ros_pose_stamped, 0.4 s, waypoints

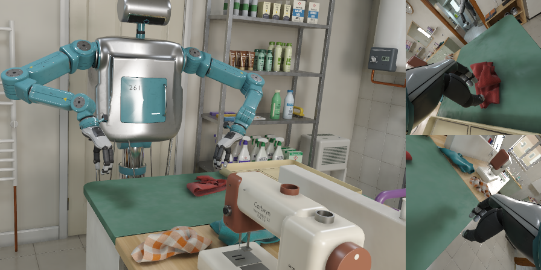R 465 -252 982, 0 0 -100, 96 29 0, 36, tips 15 22 124, 21 72 126, 4 72 126. L 403 238 944, 4 -8 -100, -49 87 -9, 35, tips 15 -22 124, 21 -72 125, 4 -72 125. Base. Camera 1821 -576 1417, -87 44 -21, 44 90 7
right_pose: {position: {x: 0.4646, y: -0.2515, z: 0.9820}, orientation: {x: -0.597, y: -0.802, z: 0.000, w: 0.000}}
right_gripper: {position: 0.0355}
right_thumb: {thumb_x: 0.0149, thumb_y: 0.0215, thumb_z: 0.1244}
right_index: {index_x: 0.0214, index_y: 0.0717, index_z: 0.1255}
right_middle: {middle_x: 0.0039, middle_y: 0.0723, middle_z: 0.1255}
left_pose: {position: {x: 0.4032, y: 0.2380, z: 0.9444}, orientation: {x: -0.252, y: 0.967, z: -0.043, w: 0.007}}
left_gripper: {position: 0.0351}
left_thumb: {thumb_x: 0.0154, thumb_y: -0.0219, thumb_z: 0.1243}
left_index: {index_x: 0.0213, index_y: -0.0716, index_z: 0.1254}
left_middle: {middle_x: 0.0042, middle_y: -0.0724, middle_z: 0.1250}
base: {forward: 0.0000, left: 0.0000, turn_left: 0.000}

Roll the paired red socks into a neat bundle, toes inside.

right_pose: {position: {x: 0.4645, y: -0.2513, z: 0.9822}, orientation: {x: -0.597, y: -0.802, z: -0.001, w: 0.000}}
right_gripper: {position: 0.0354}
right_thumb: {thumb_x: 0.0149, thumb_y: 0.0211, thumb_z: 0.1246}
right_index: {index_x: 0.0213, index_y: 0.0723, index_z: 0.1255}
right_middle: {middle_x: 0.0038, middle_y: 0.0722, middle_z: 0.1250}
left_pose: {position: {x: 0.4023, y: 0.2149, z: 0.9686}, orientation: {x: -0.433, y: 0.901, z: -0.002, w: -0.001}}
left_gripper: {position: 0.0354}
left_thumb: {thumb_x: 0.0154, thumb_y: -0.0205, thumb_z: 0.1243}
left_index: {index_x: 0.0213, index_y: -0.0732, index_z: 0.1253}
left_middle: {middle_x: 0.0041, middle_y: -0.0726, middle_z: 0.1253}
base: {forward: -0.0001, left: 0.0002, turn_left: 0.000}
